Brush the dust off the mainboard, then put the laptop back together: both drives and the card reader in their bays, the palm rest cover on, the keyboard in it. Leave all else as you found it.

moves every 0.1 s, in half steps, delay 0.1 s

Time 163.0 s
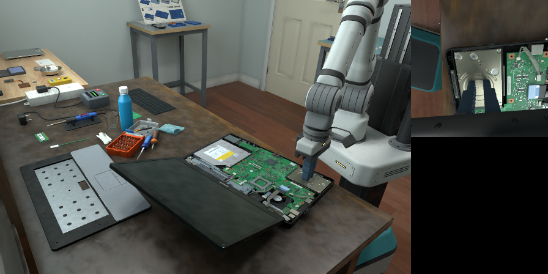C529 R573632427501600500431500427012e614514486

R493482505502504502500
R491474505
R485472508500506500500
R479470512500510500500
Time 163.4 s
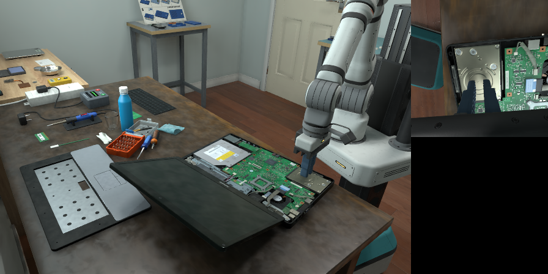C529 R571628429500600501430500429012e615513488

R472468513500514500500
R468466513500514500500
R468466513500514500500
R470466513502514500500
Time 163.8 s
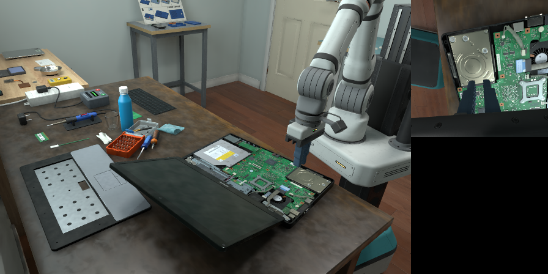C529 R565621431500600500423500436012e614512492

R475472511502512500500
R479476510500510502500
R485484506500506502500
R489488505500504500500
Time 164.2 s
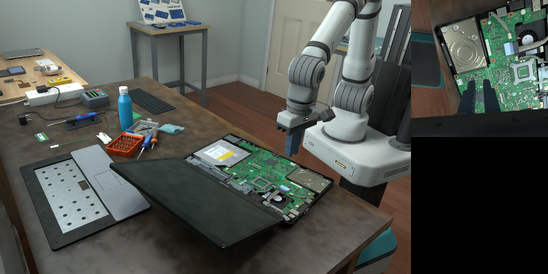C529 R560615434499600501418500443012e614511494

hold
hold
hold
hold
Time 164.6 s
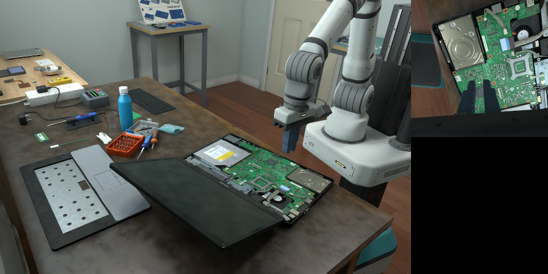C529 R559614434500600501417500444012e614511494

R500500500
B500500494
B500500483
B500500467
R498500502 B500500452
B500500437
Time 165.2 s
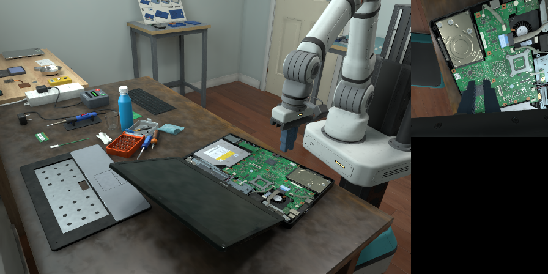C529 R556614437500600501415500447012e613511495

B499499423
R500500502 B499499411
R500500502500502500500 B499497401
B500496393
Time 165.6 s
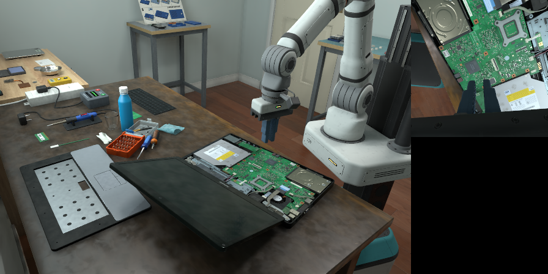C529 R544614452500600501408500461012e609511502

R498500502 B500496387
B500495384
B500493383
B499492387
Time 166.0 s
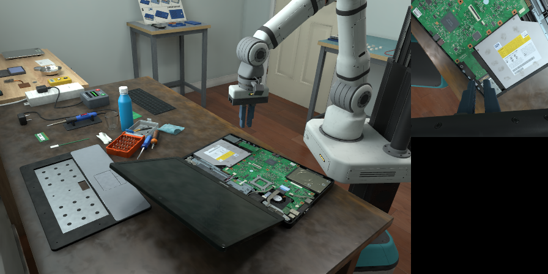C529 R530614477500600501402500482012e604511510

B500490396
B500488407
R500502500 B500488416
B500486430
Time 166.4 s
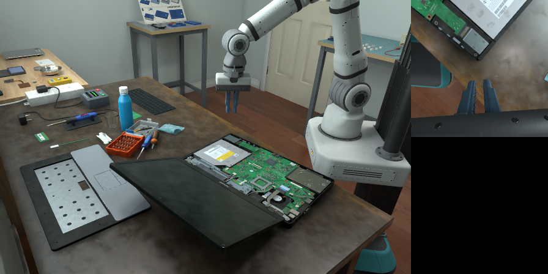C529 R522614502500600501400500503012e602511518

R500500500 B500485448
R500500498 B500484465
R500498496
R500500500500498500500
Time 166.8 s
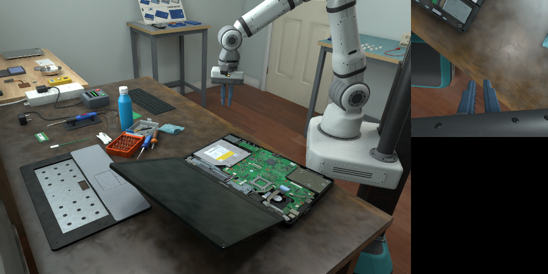C529 R520614514500600501401500513012e601511522

R500500496
hold
hold
hold
